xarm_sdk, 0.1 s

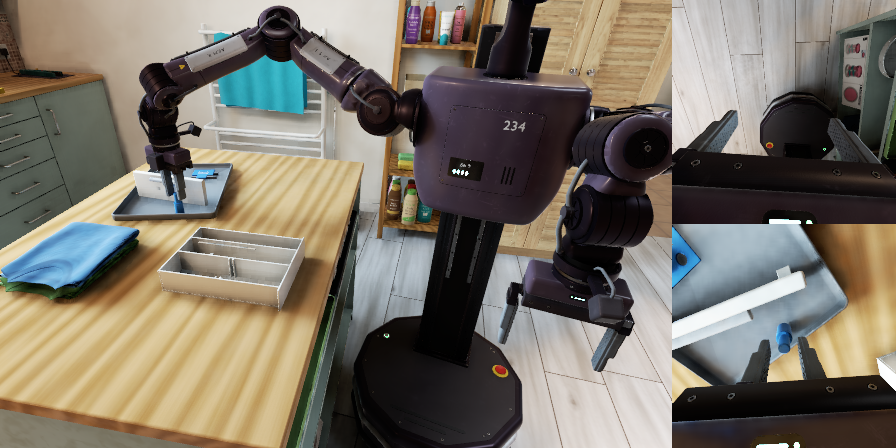R 215 -721 67, 0 0 -100, 13 99 0, 32. L 423 132 93, 0 0 -100, 0 -100 0, 110. Base. Camera 889 -11 500, -81 -32 -50, -38 93 3
right.set_servo_cartesian([215.0, -720.7, 67.2, 179.9, 0.0, 172.3])
right.set_gripper_position(250)
left.set_servo_cartesian([422.7, 132.4, 93.4, -179.9, 0.1, 0.0])
left.set_gripper_position(850)
base.move(0.0, 0.0, 0.0)

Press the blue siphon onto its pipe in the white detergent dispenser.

right.set_servo_cartesian([215.1, -720.0, 56.7, 180.3, -0.2, 172.3])
left.set_servo_cartesian([422.6, 132.7, 93.3, -180.0, 0.1, 0.0])
